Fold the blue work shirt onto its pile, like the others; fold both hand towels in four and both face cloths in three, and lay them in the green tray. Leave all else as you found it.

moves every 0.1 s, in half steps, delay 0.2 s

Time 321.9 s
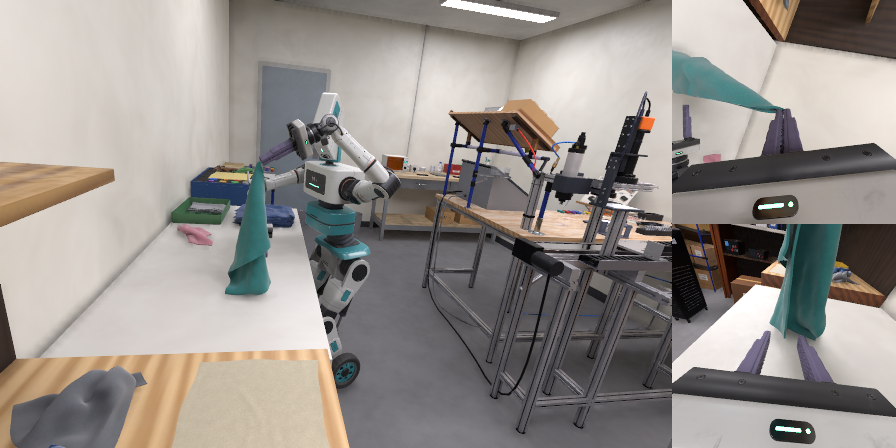C517 R434638561522537410403499476050e406593692 L440540532422551464473420446003e552554557

R506516460
R501512466
R504510474
R502504486
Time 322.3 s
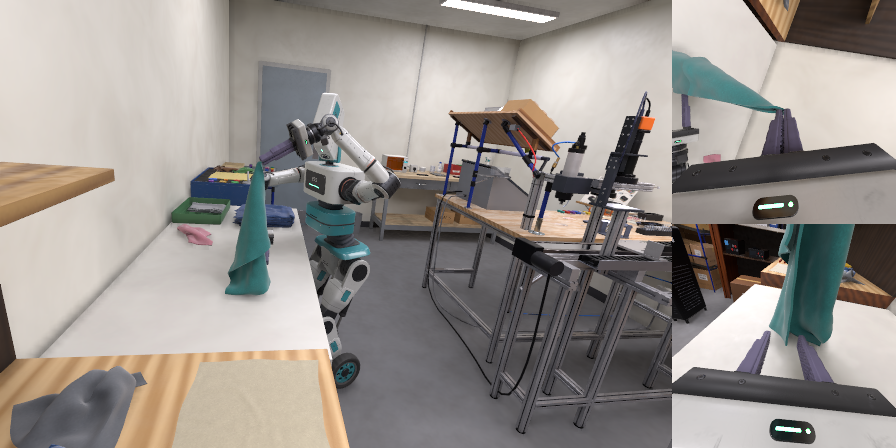C517 R437642552522536410403499476050e415582679 L440540531422551464473420446003e552554557

hold
R498502500
hold
hold
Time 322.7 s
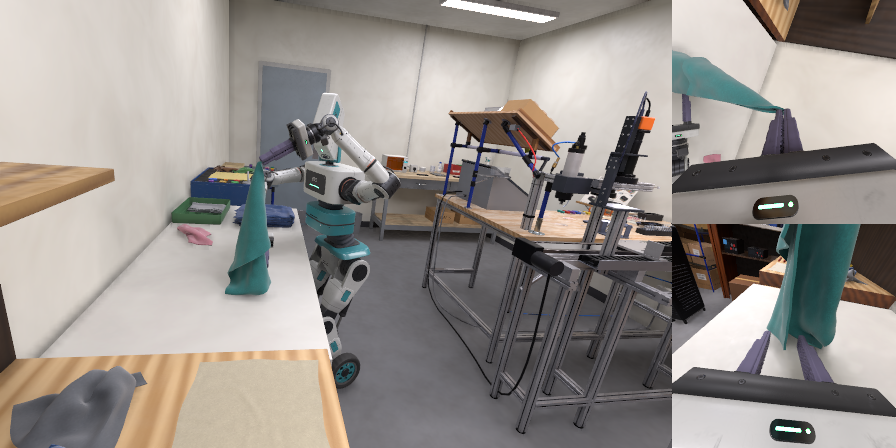C517 R437643549522537410403499476050e417581676 L440540532422551464473420446003e552554557

hold
R500500500500500500460
R500500500500500500460
R500500500500500500460
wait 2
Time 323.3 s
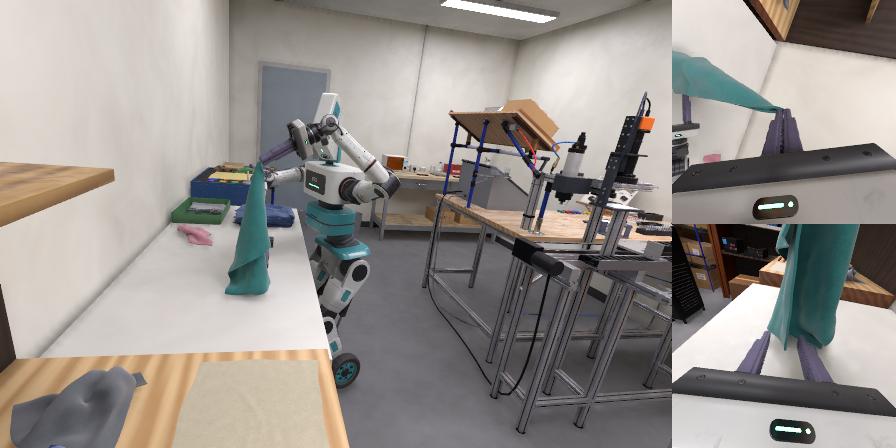C517 R437643549522537410403499476049e417581676 L440540532422551464473420446003e552554557

R500500500500500500473
hold
hold
hold
hold
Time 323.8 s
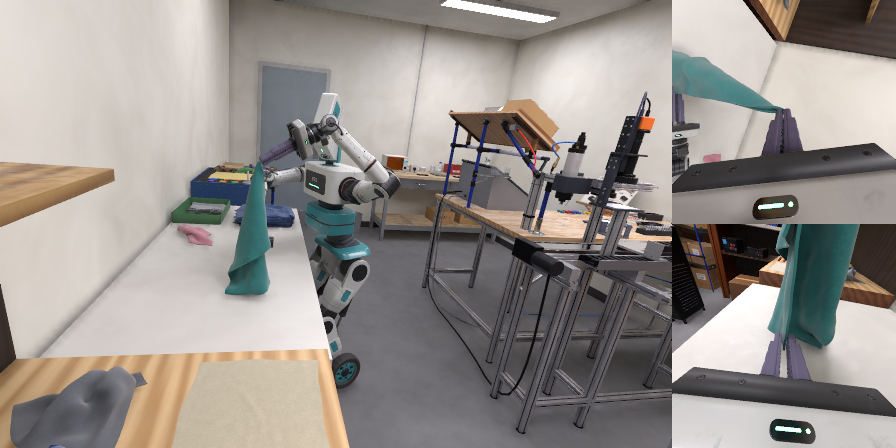C517 R437643549522537410403499476010e417581676 L440540532422551464473420446003e552554557

hold
hold
hold
hold
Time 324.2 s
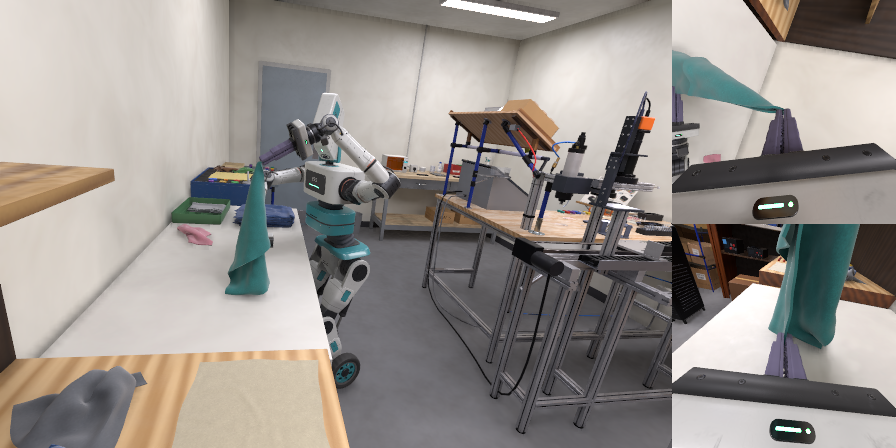C517 R437643549522537410403499476003e417581676 L440540532422551464473420446003e552554557

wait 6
R495496518504502503500 L500500502500500498500
R497494536505502507500e450564564 L501502504499500496500
R492486555507500509500e450590582 L499502510497502495500
R480476570510502514500 L500506512497502493500
R479470578512502518500 L502508512499502492500
